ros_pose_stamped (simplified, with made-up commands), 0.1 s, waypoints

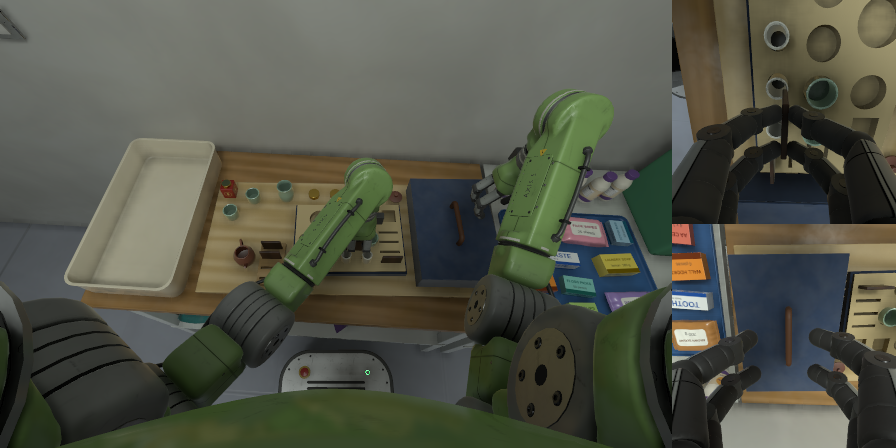R 447 -351 279, 0 0 -100, 0 100 0, 43, tips 18 -30 147, 18 30 147, -18 30 147, -18 -30 147. L 426 -55 147, -1 2 -100, 100 -1 -1, 2, tips 18 10 147, 18 -8 147, -18 -9 146, -18 9 147. Base. Head 0 62. Camera 97 -1 861, 47 0 -88, 0 -100 0
right_pose: {position: {x: 0.4475, y: -0.3510, z: 0.2792}, orientation: {x: 0.000, y: -1.000, z: 0.001, w: 0.001}}
right_gripper: {position: 0.0435}
right_thumb: {thumb_x: 0.0184, thumb_y: -0.0299, thumb_z: 0.1468}
right_index: {index_x: 0.0184, index_y: 0.0295, index_z: 0.1469}
right_middle: {middle_x: -0.0184, middle_y: 0.0296, middle_z: 0.1469}
right_ring: {ring_x: -0.0184, ring_y: -0.0300, ring_z: 0.1467}
left_pose: {position: {x: 0.4256, y: -0.0545, z: 0.1470}, orientation: {x: -0.710, y: -0.704, z: -0.004, w: 0.008}}
left_gripper: {position: 0.0018}
left_thumb: {thumb_x: 0.0184, thumb_y: 0.0096, thumb_z: 0.1466}
left_index: {index_x: 0.0184, index_y: -0.0082, index_z: 0.1467}
left_middle: {middle_x: -0.0184, middle_y: -0.0086, middle_z: 0.1465}
left_ring: {ring_x: -0.0184, ring_y: 0.0092, ring_z: 0.1467}
base: {forward: 0.0000, left: 0.0000, turn_left: 0.000}
head: {pan: 0.002, tilt: 1.083}

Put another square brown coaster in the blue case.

right_pose: {position: {x: 0.4472, y: -0.3505, z: 0.2794}, orientation: {x: 0.000, y: -1.000, z: 0.000, w: 0.000}}
right_gripper: {position: 0.0439}
right_thumb: {thumb_x: 0.0184, thumb_y: -0.0306, thumb_z: 0.1461}
right_index: {index_x: 0.0184, index_y: 0.0301, index_z: 0.1465}
right_middle: {middle_x: -0.0184, middle_y: 0.0301, middle_z: 0.1465}
right_ring: {ring_x: -0.0184, ring_y: -0.0295, ring_z: 0.1470}
left_pose: {position: {x: 0.4289, y: -0.1164, z: 0.1462}, orientation: {x: -0.712, y: -0.702, z: 0.002, w: 0.004}}
left_gripper: {position: 0.0003}
left_thumb: {thumb_x: 0.0184, thumb_y: 0.0039, thumb_z: 0.1443}
left_index: {index_x: 0.0184, index_y: -0.0005, index_z: 0.1432}
left_middle: {middle_x: -0.0184, middle_y: -0.0005, middle_z: 0.1429}
left_ring: {ring_x: -0.0184, ring_y: 0.0010, ring_z: 0.1431}
base: {forward: 0.0007, left: -0.0001, turn_left: 0.001}
head: {pan: 0.006, tilt: 1.081}
